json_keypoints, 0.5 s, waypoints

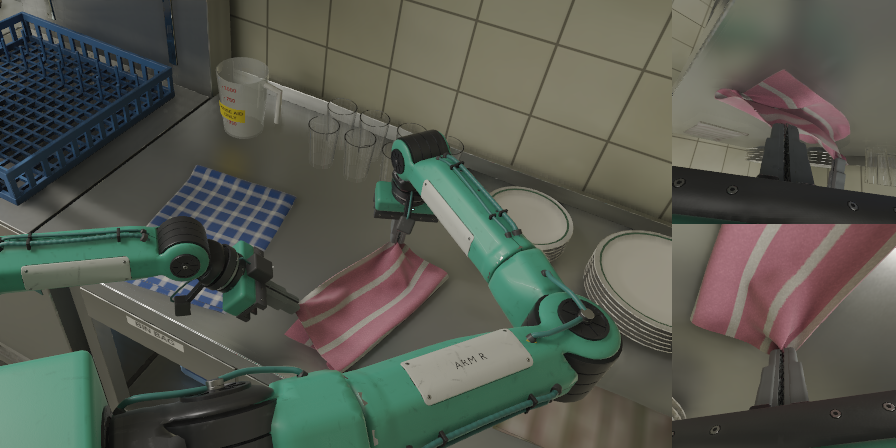R 524 -640 70, 13 -4 -99, 32 95 0, 2. L 418 -409 71, -13 -74 -66, 98 -18 1, 3. Camera -153 -229 831, 66 -28 -69, -31 -95 9
{"right": {"points": [508.1, -635.0, 188.5, 520.2, -650.9, 69.7, 527.3, -629.7, 69.6]}, "left": {"points": [432.9, -320.0, 150.1, 428.7, -410.6, 70.7, 406.5, -406.5, 70.5]}}

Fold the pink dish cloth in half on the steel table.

{"right": {"points": [488.7, -628.1, 282.8, 519.2, -651.4, 168.5, 527.0, -628.4, 168.4]}, "left": {"points": [432.9, -320.2, 248.4, 429.5, -410.9, 169.0, 405.7, -406.6, 168.8]}}
